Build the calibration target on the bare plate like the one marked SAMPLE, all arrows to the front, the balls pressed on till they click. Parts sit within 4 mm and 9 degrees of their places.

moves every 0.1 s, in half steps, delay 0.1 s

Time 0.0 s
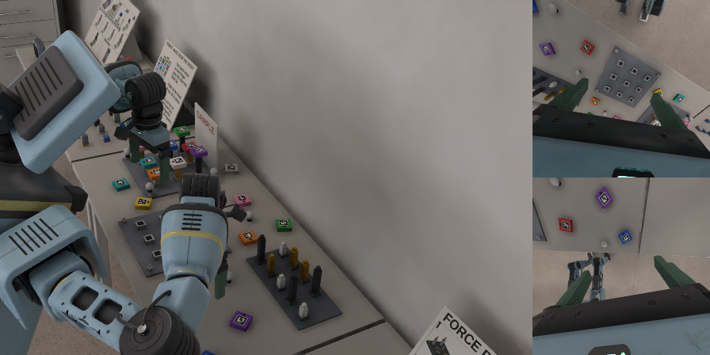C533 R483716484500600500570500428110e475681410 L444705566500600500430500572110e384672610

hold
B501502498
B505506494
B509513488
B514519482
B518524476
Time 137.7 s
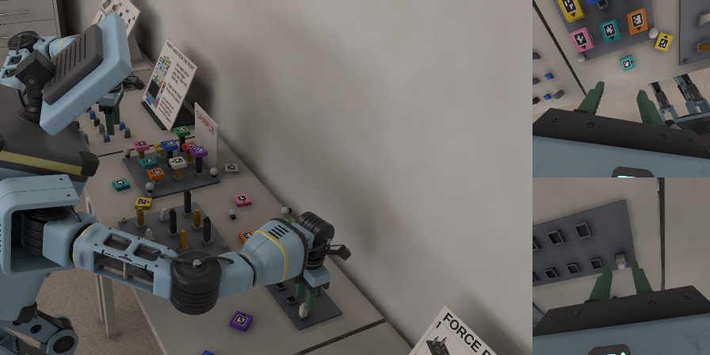C533 R542765520500600500548500412034e481707473 L401729658500600500498500400058e332684693

hold
hold
hold
hold
R501504498
R501508498
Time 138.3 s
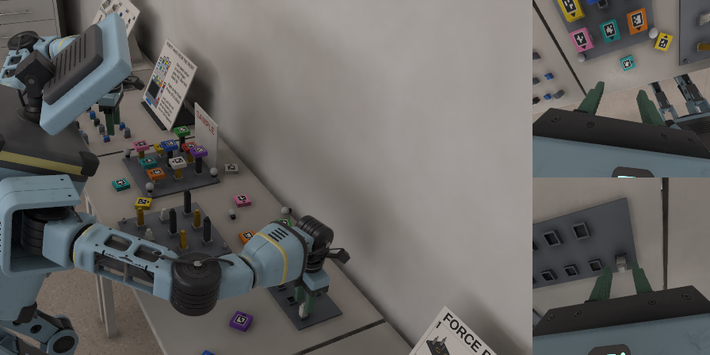C533 R542767520500600500548500412034e481708473 L401729658500600500498500400058e332684693

R500514500
R502518501
R502516501
R500512500
hold
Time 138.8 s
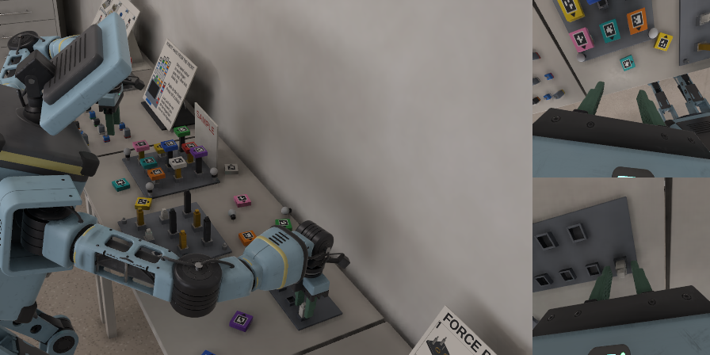C533 R542771520500600500548500412034e481710474 L401729658500600500498500400058e332684693

hold
R500500500500500500494
hold
R500500500500500500494
hold
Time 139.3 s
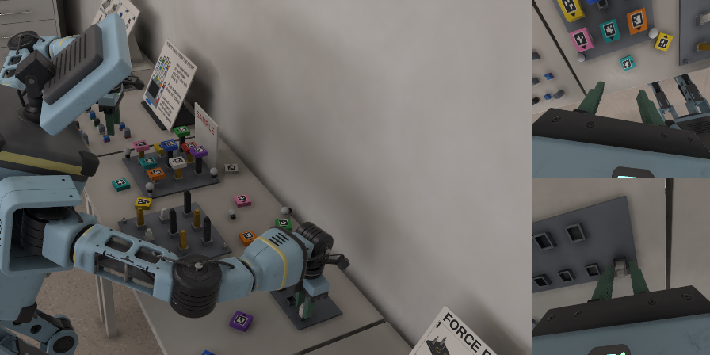C533 R542771520500600500548500412022e481710474 L401729658500600500498500400058e332684693

R500500500500500500494
hold
R500500500500500500494
hold
R500500500500500500495
R500500500500500500504
hold
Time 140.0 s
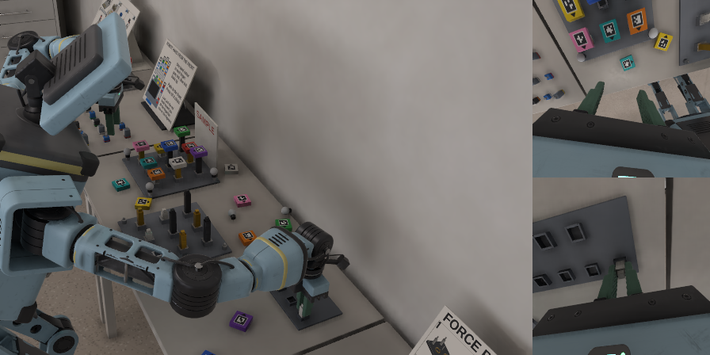C533 R542771520500600500548500412015e481710474 L401729658500600500498500400058e332684693

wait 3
R500492500
R500482500
R497468500
R490458503
R472456511
R450462523
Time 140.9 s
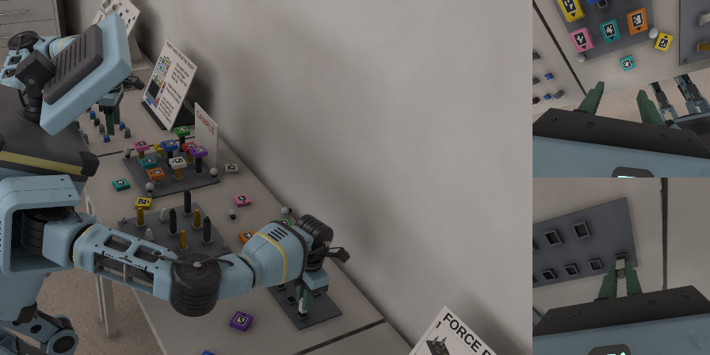C533 R541765521500600500548500412015e481708473 L401729658500600500498500400058e332684693

R432478531500500500500
R422492534
R421498535
R421498535
R418498536e496496489
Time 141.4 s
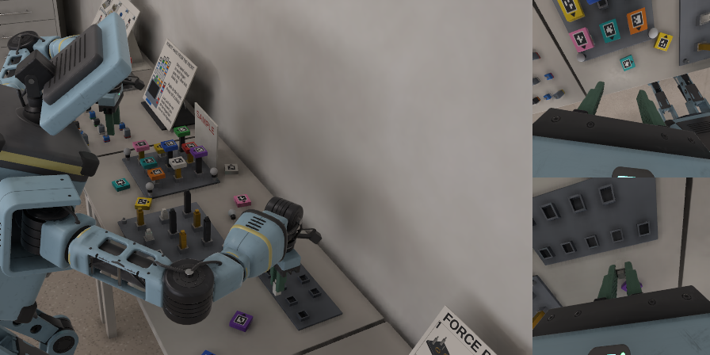C533 R523759529501600500548500412015e478707466 L401729658500600500498500400058e332684693

R419500534
R419498534
R421500535
R421500535
R421500535
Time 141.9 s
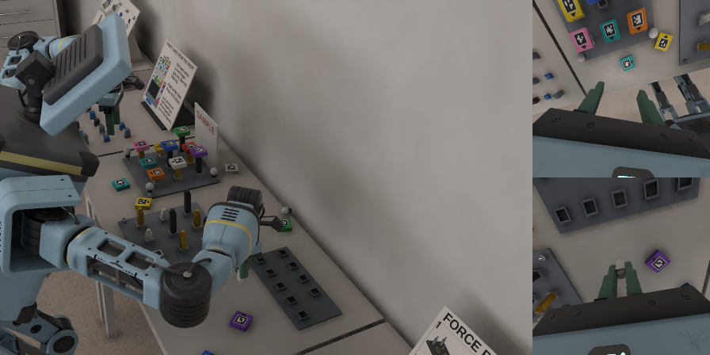C533 R501759538501600500547500412015e478707465 L401729658500600500498500400058e332684693

R421500535
R419498534e511500526
R418498536
R420498537
R421498535
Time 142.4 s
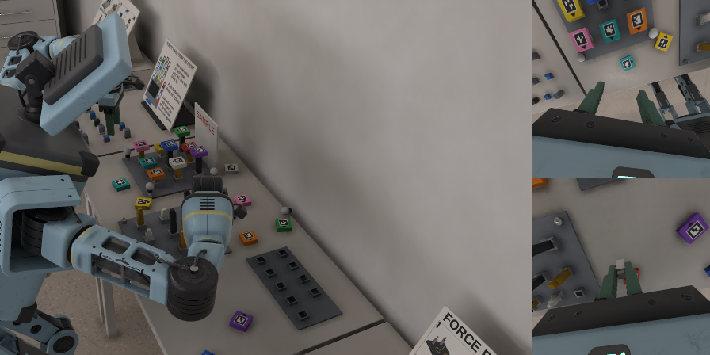C533 R479758548501600500547500412015e480708471 L401729658500600500498500400058e332684693

R422498537
R424500538
R428504539
R437512540e509510567
R447518540
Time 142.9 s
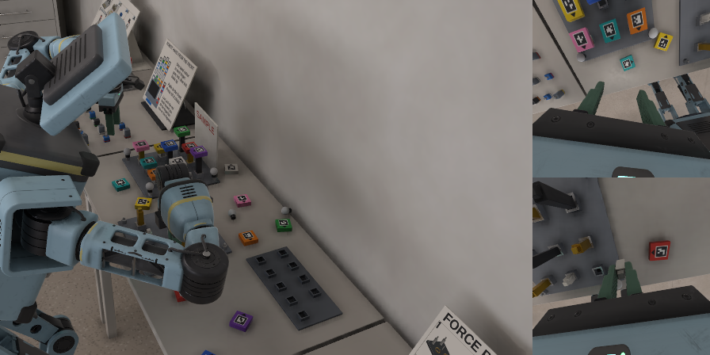C533 R458758558500600500547500412015e484711486 L401729658500600500498500400058e332684693

R457520538
R468520533
R479514524
R488508513
R494504505
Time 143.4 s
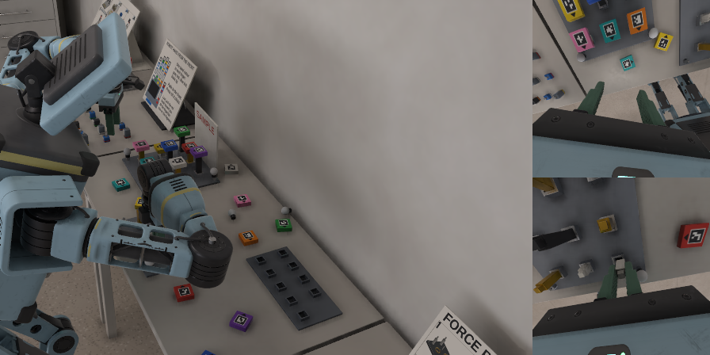C533 R447763567500600500548500412015e485715501 L401729658500600500498500400058e332684693

hold
hold
hold
R502504501
R502508501
R500510500
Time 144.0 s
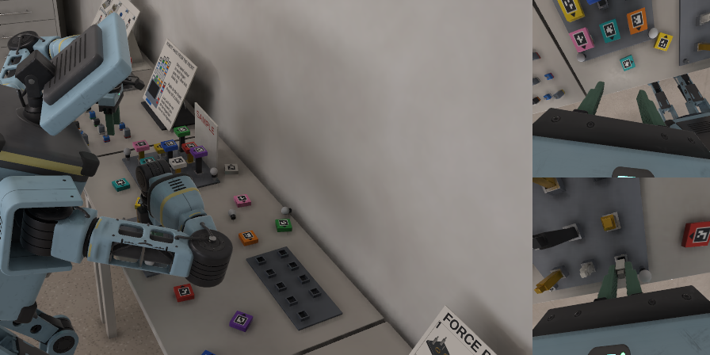C533 R446764568500600500548500412015e485716502 L401729658500600500498500400058e332684693

R500512500
R500510500
R500508500
R500506500
R500508500
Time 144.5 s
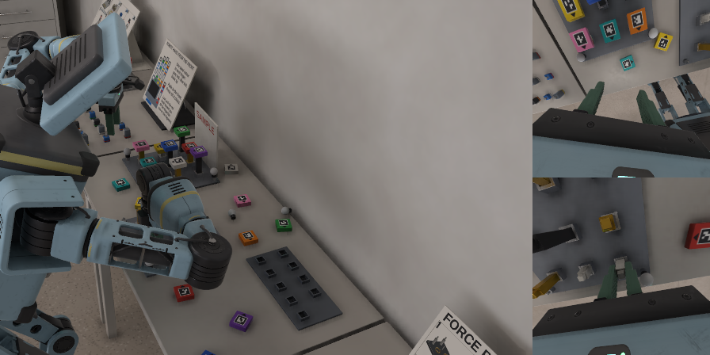C533 R446767568500600500548500412015e484718502 L401729658500600500498500400058e332684693

R500508500
R500510500
R500508500
R500508500
R500508500
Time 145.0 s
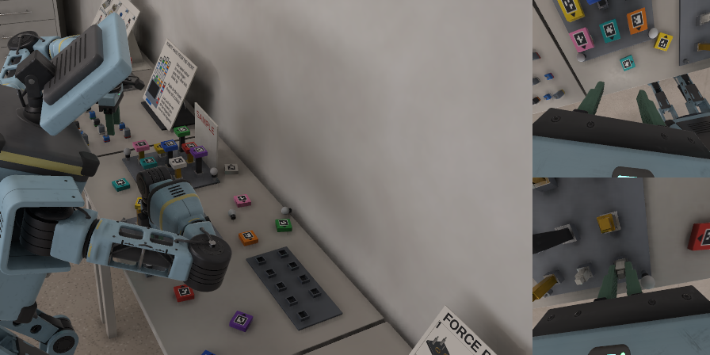C533 R446769568500600500548500412015e484719501 L401729658500600500498500400058e332684693

R499506502
R499504502
hold
R499504502
hold
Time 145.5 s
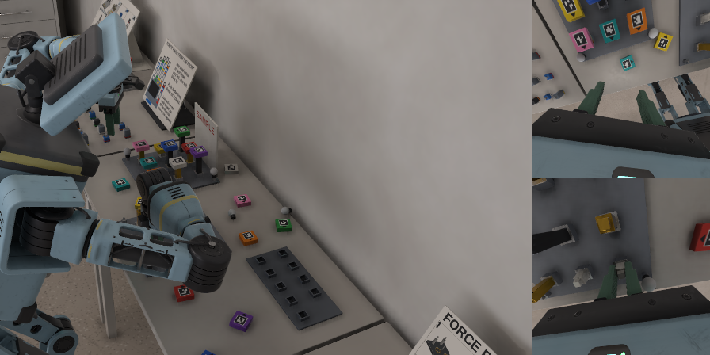C533 R446770568500600500548500412015e484720501 L401729658500600500498500400058e332684693

R499504502
R500500500
R500500500500500500500
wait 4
R499500502500500500519
hold
hold
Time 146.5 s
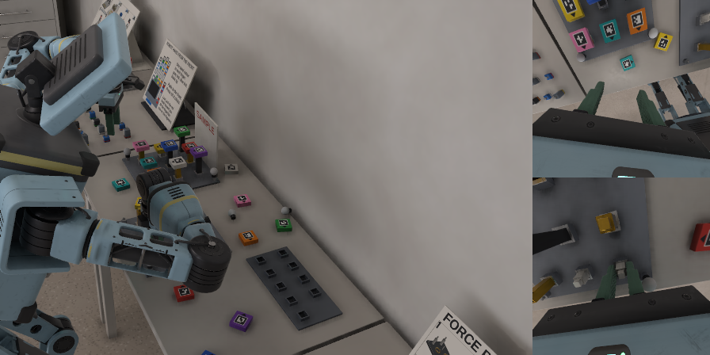C533 R446771568500600500548500412026e484720502 L401729658500600500498500400058e332684693

hold
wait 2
R501494498
R501484498
R502468501
R502454501500498500500
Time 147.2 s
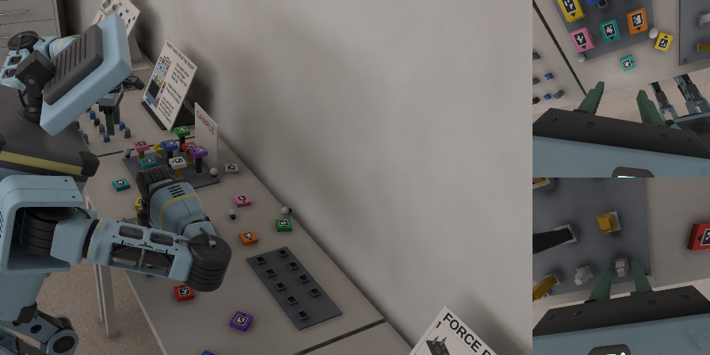C533 R446768568500600500547500412034e484719502 L401729658500600500498500400058e332684693

R510444497500494500500
R524442495500490500503
R537456490500480500500
R548472486500470500503
R554480485500464500500
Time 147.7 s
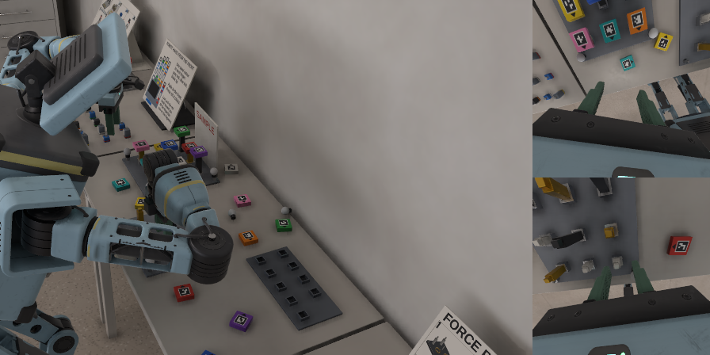C533 R452755567500600500558500418040e485711499 L401729658500600500498500400058e332684693

R555484487500464500500
R556486489500464500500
R556488495498464499504
R558492503498464499500
R557494511500464500500
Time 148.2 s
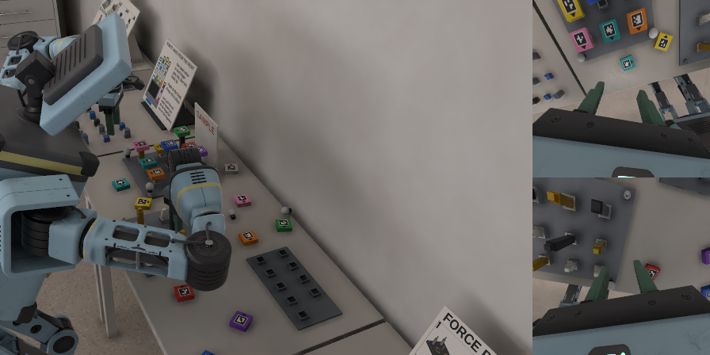C533 R468751564500600500582500443044e485708491 L401729658500600500498500400058e332684693

R555496517500464500500e502488507
R553498523500464500505
R548502529500464500500
R545504534501464498500
R542508537501464498500
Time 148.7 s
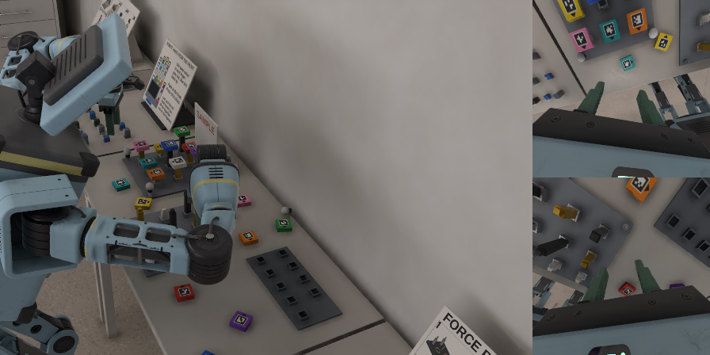C533 R482750570499600500597501474049e486706493 L401729658500600500498500400058e332684693

R543508540498464499504
R542508541498464499500
R543506542501464498500
R543508540501464498500
R543508540500464500504
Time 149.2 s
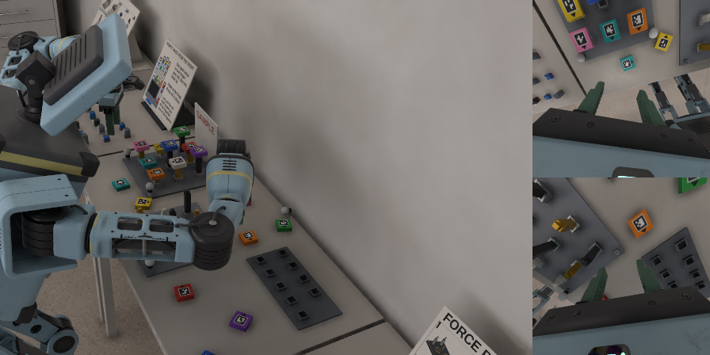C533 R494752582500600500600500509053e486706504 L401729658500600500498500400058e332684693

R542510541500464500500e495492546
R539512542501466498500
R534522538501470498500
R530536530501476498500
R521544518
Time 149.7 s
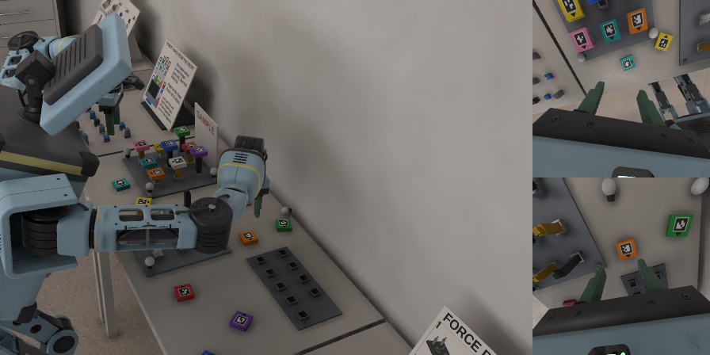C533 R504757592500600500592500539057e484706517 L401729658500600500498500400058e332684693

R510544510500496500505
R503534502
R500520500
R500510500501502498497
hold
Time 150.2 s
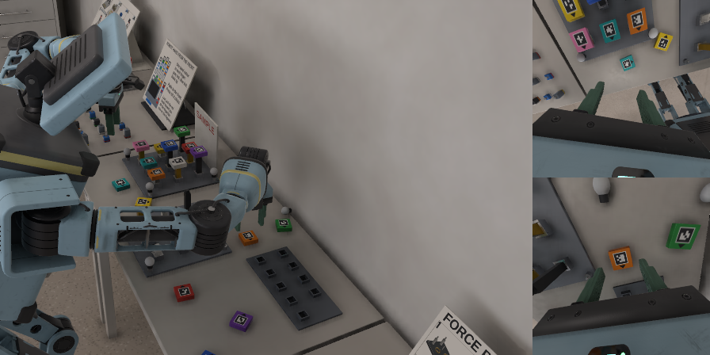C533 R507766594500600500591500542061e483710521 L401729658500600500498500400058e332684693

R500500500500500500500
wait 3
R500504500
R500512500
R500524500
R500532500
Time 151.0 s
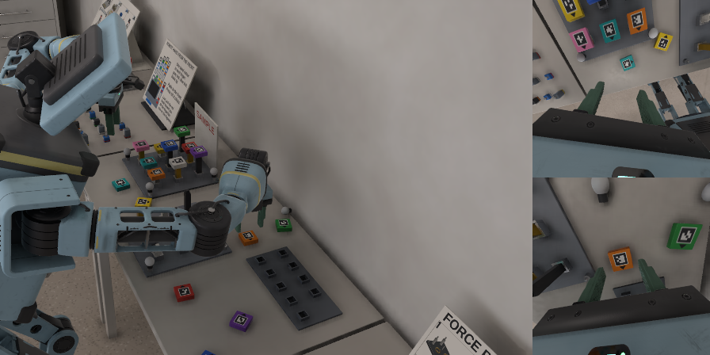C533 R507767594500600500591500542059e483711521 L401729658500600500498500400058e332684693

R500536500
R498536499
R500528500
R500516500
R500506500
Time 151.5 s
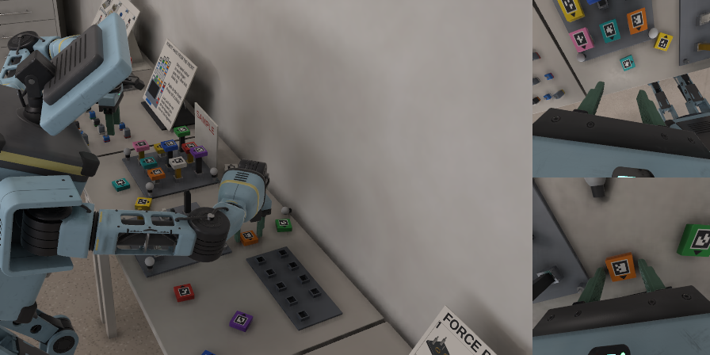C533 R507776594500600500591500542059e482716521 L401729658500600500498500400058e332684693

hold
R500500500500500500494
hold
R500500500500500500494
hold
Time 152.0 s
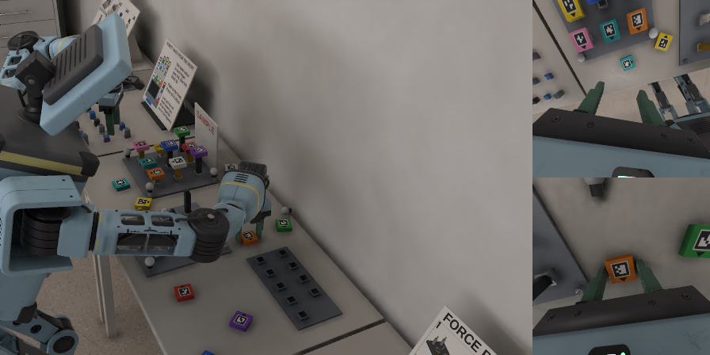C533 R507777594500600500591500542053e482716521 L401729658500600500498500400058e332684693

R500500500500500500494
hold
R500500500500500500494
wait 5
R500492500e502488497
R498482499
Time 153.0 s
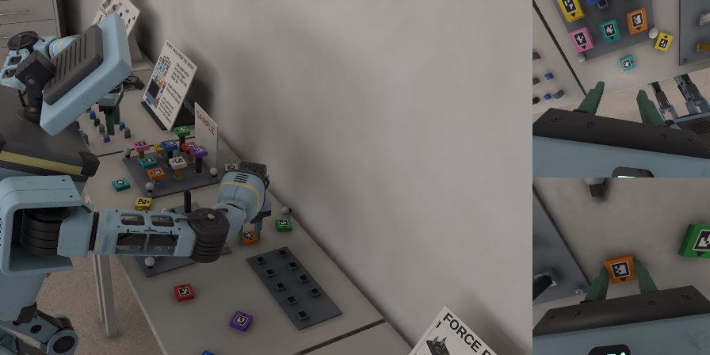C533 R507777594500600500591500542044e482716521 L401729658500600500498500400058e332684693

R498466496
R493456490500502500500
R484456481500512500500
R474464468500526500500
R468472459500534500500
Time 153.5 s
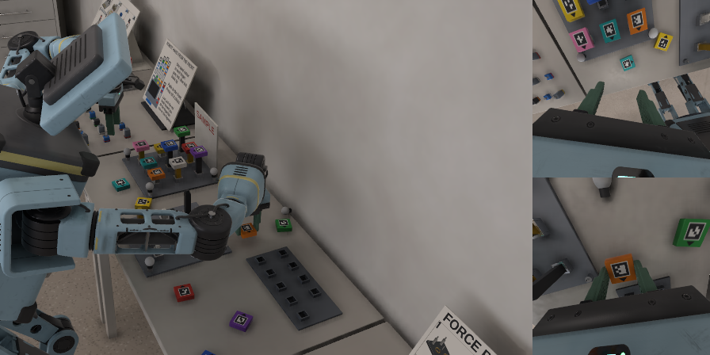C533 R504767591500600500593500536044e484711515 L401729658500600500498500400058e332684693

R466478452500536500500
R464480451500538503500
R462480451500538503500e504492445
R462480451499538502500
R462480454499536502500
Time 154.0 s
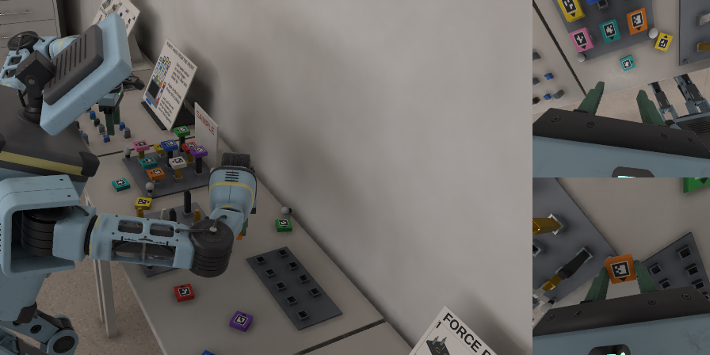C533 R495761579500600501600500505044e486710502 L401729658500600500498500400058e332684693

R458482456499536502500
R455482456500538500500
R452484461500538500500
R448484466499538502500
R446484472499538502500
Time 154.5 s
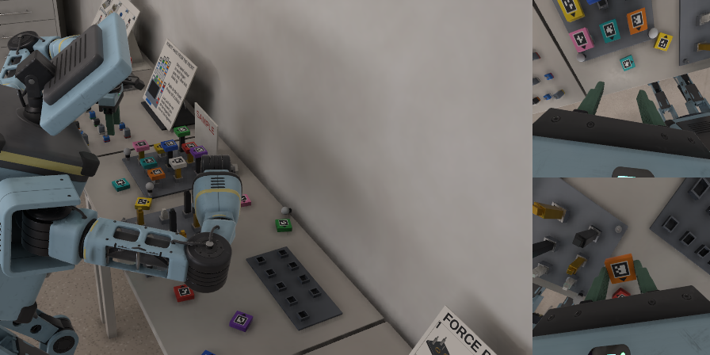C533 R483756567501600500595499469044e485710490 L401729658500600500498500400058e332684693

R443486479502538501500e499492484
R440490487500538500500
R436492495499536502500
R437492500500536503500
R438494503500538500500
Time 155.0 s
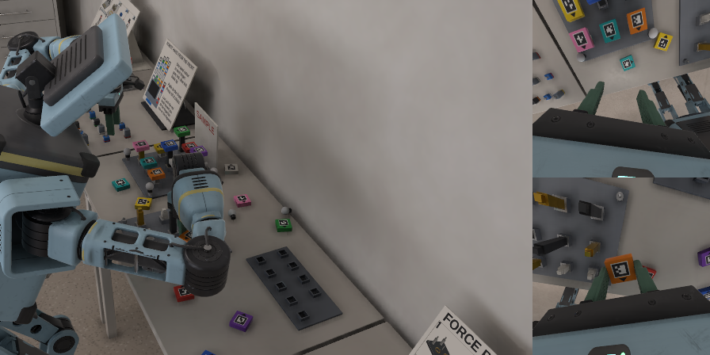C533 R467752562501600500578500438044e485709488 L401729658500600500498500400058e332685693

R440496510500536500500
R440498517500534500500
R446502525499528502500
R457502528499522502500
R470502520502514501500
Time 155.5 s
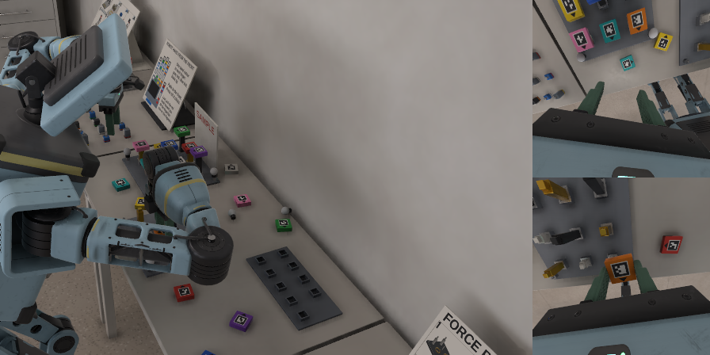C533 R451752565501600500554500416044e486710498 L401729658500600500498500400058e332685693

R482502511502508501500
hold
hold
hold
R502506501
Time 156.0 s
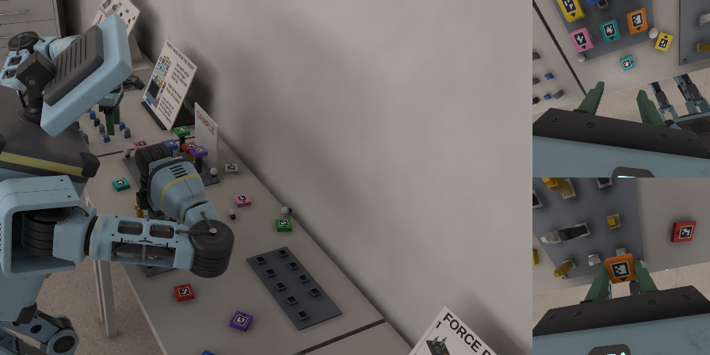C533 R446752568500600500548500412044e486711504 L401729658500600500498500400058e332685693

R502512501
R500522500500502500500
R500530500
R500534500
R500534500
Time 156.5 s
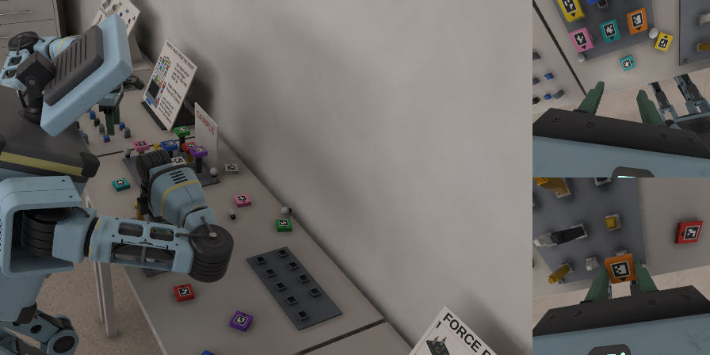C533 R446758568500600500547500412044e485714503 L401729658500600500498500400058e332685693

R502526501501502498500
R503514500
R500506500500500500500
hold
R500500500
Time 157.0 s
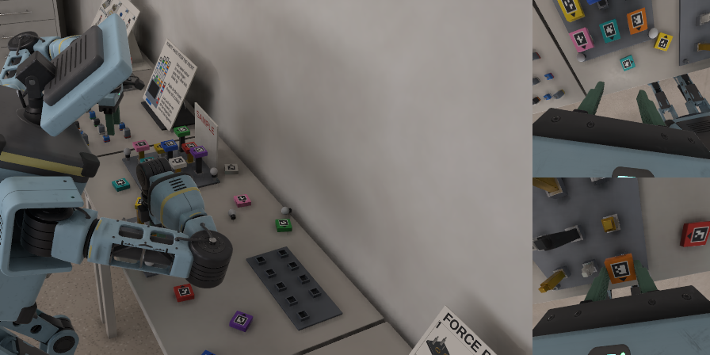C533 R446763568500600500547500411044e485717502 L401729658500600500498500400058e332685693

hold
R500500500
R500502500
R500504500
R500504500
R500504500
R500506500
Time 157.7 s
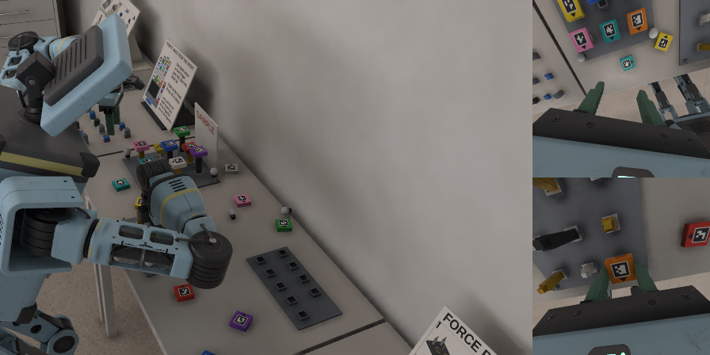C533 R446763568500600500547500412044e484717502 L401729658500600500498500400058e332685693

R500506500
R500500500
hold
hold
hold
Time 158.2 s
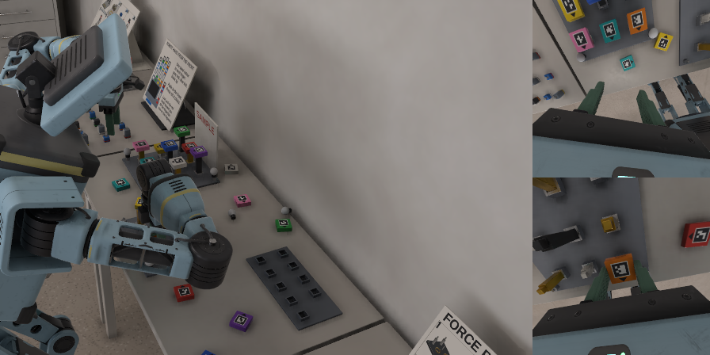C533 R446764568500600500547500411044e484717502 L401729658500600500498500400058e332685693

hold
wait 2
R498498499
R498498499499498502500
hold
R500502500
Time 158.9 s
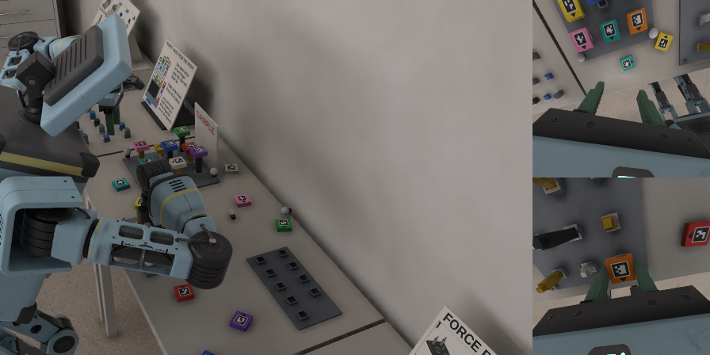C533 R446763568500600500547500412044e484717502 L401729658500600500498500400058e332685693

hold
R500504500
R500504500
R500506500
R500506500
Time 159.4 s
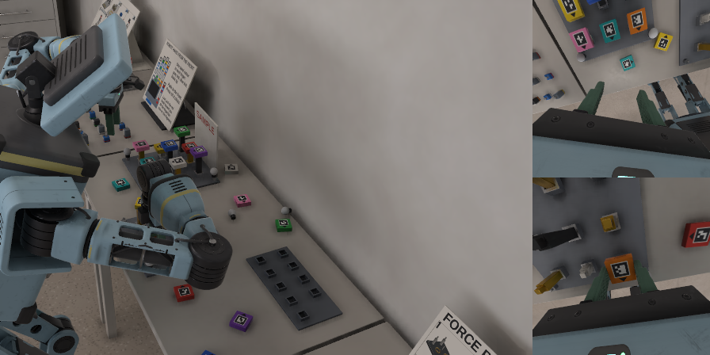C533 R446764568500600500547500412044e484718502 L401729658500600500498500400058e332685693

R500506500
hold
R500504500
R500504500
hold
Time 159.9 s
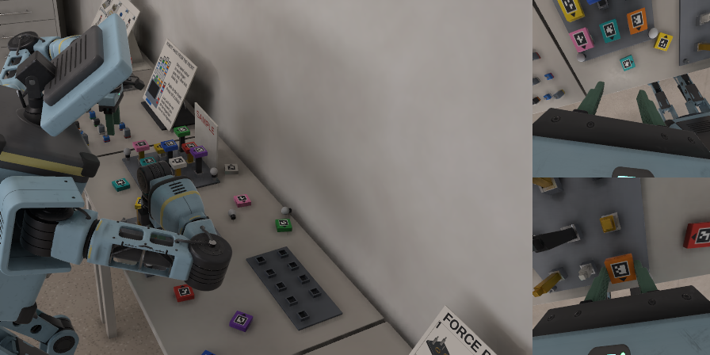C533 R446766568500600500547500412044e484719502 L401729658500600500498500400058e332685693

R500502500
hold
R500504500
hold
R500500500
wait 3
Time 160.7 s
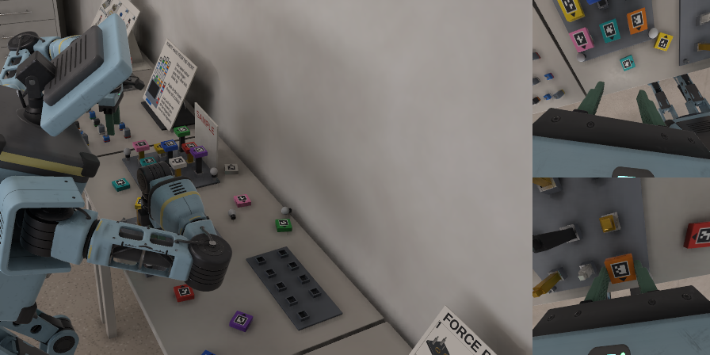C533 R446766568500600500547500412044e484719502 L401729658500600500498500400058e332685693

hold
hold
R500500500500500500514
R500500500498500499513
hold
R500500500500500500500
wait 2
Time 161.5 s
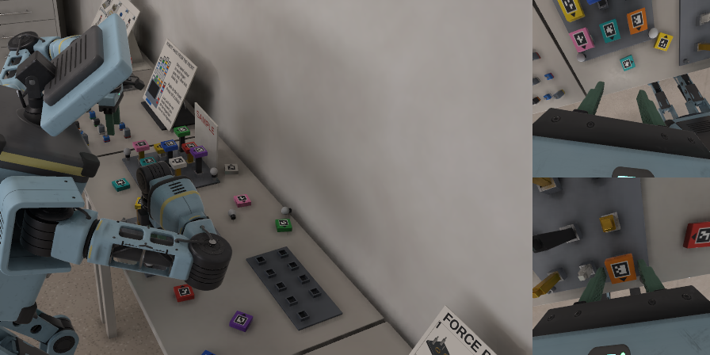C533 R446766568500600499547499412057e484719502 L401729658500600500498500400058e332685693

R500494500 L500504500500498500500
R500484500 L501508498500494500500
R500468500 L502514497500490500500
R502454497 L504522495500486500500
R515452476500502500500 L504530495500480500500
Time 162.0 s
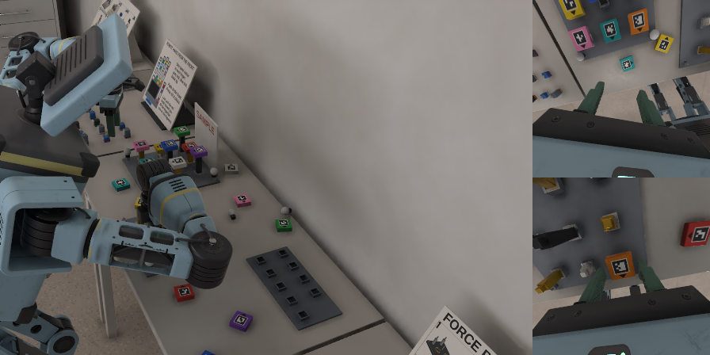C533 R446762568500600499547500412057e485717502 L401730658500600500502500400058e333685693

R530460453500506500500 L503536492500474500500
R545480434500508500500 L506542489500470500500
R552496421500510500504 L506548489500468500500
R555502417500512500500 L506548489502466501500
R554504418500512500497 L504548491502466501500
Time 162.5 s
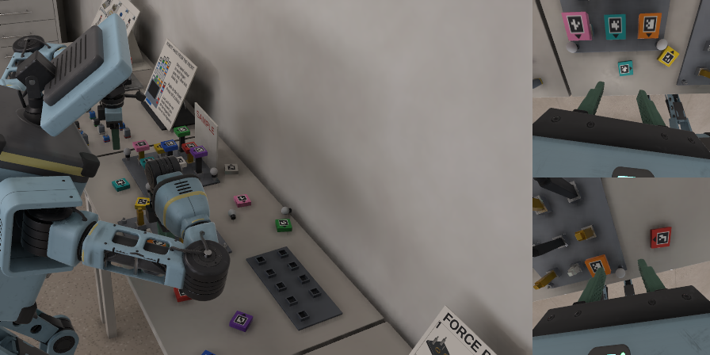C533 R455754555500600500542500409061e484712484 L402741656500600500527500404058e335688693

R548518426500508500500 L506548492500466500500
R539532439500506500500e466494422 L505550494500468500500e513508502
R524542461e476500452 L504554495500476500500e513508502
R512544484498502499500e486512479 L505554496500486500500
R504536495e494512495 L504550498
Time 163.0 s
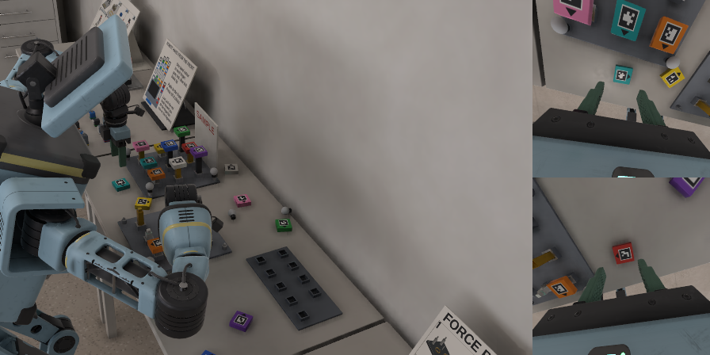C533 R467760537500600500535501407058e475711460 L404755654499600500554501416058e339691694

R502524501 L501546498
L498534499
R499500502 L500514500
L500506500
L500502500
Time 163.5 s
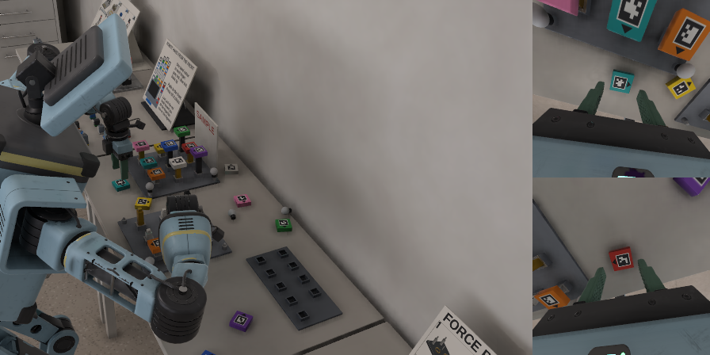C533 R467766536500600500535500406058e475713460 L404765653499600500556501417058e341694694

hold
hold
L500506500
L498512499
L500524497500498497500
L500534497
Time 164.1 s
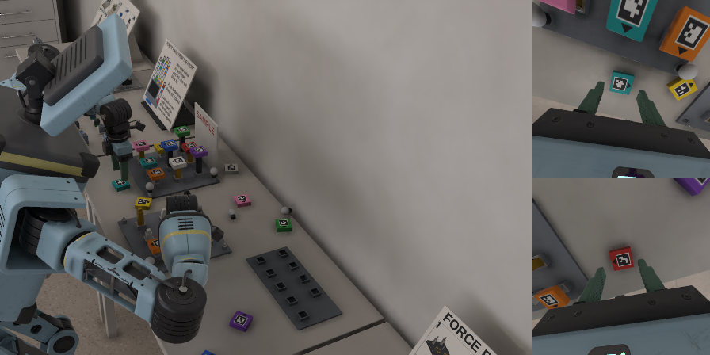C533 R467766536500600500535500406058e475713460 L404767653499600500556501417058e341694694

L498538499
L498536499
L501526498
L501516498
hold
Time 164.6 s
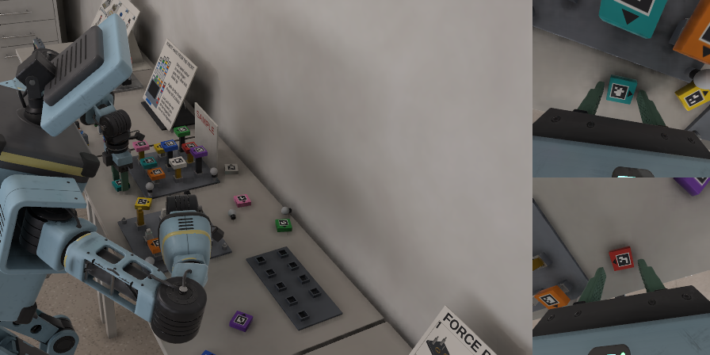C533 R467766536500600500535500406058e475713460 L404776653500600500557500418058e343698695

hold
L500500500500500500494
hold
hold
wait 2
L500500500500500500494
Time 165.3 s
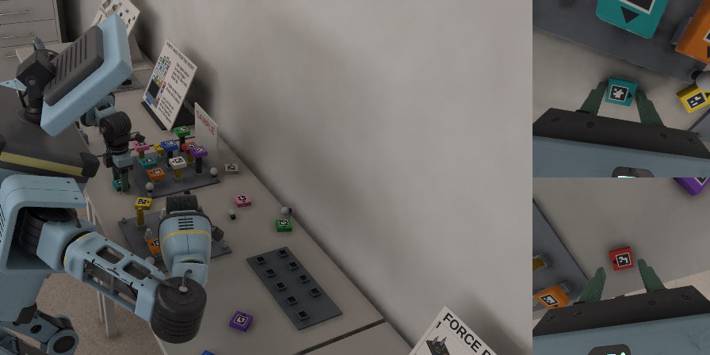C533 R467766536500600500535500406058e475713460 L404777653500600500557500418052e343699695

hold
L500500500500500500494
hold
L500500500500500500494
hold
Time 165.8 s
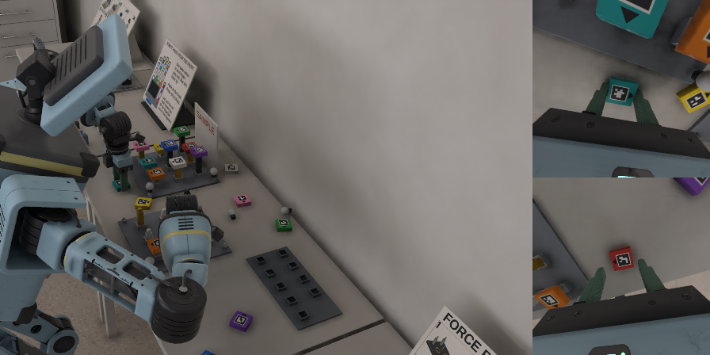C533 R467766536500600500535500406058e475713460 L404777653500600500557500418044e343699695

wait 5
L500492500
L499484502
L499470502
L501456498
L507446490500506500500
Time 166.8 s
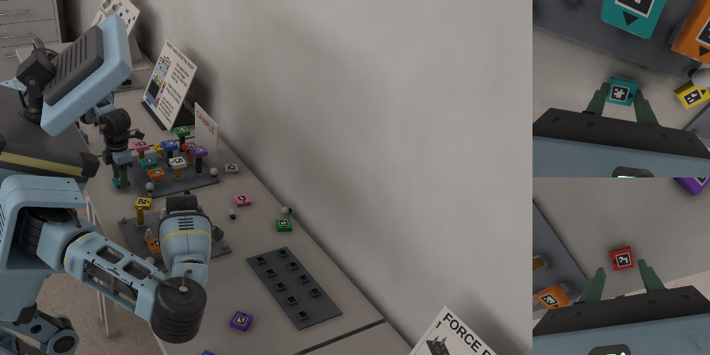C533 R467766536500600500535500406058e475713460 L404773653500600500557500418043e342698695

L510446480500512500500
L516456465500522500500e538472496
L522468454499532502500
L524476451499536502500
L524480451500536500500
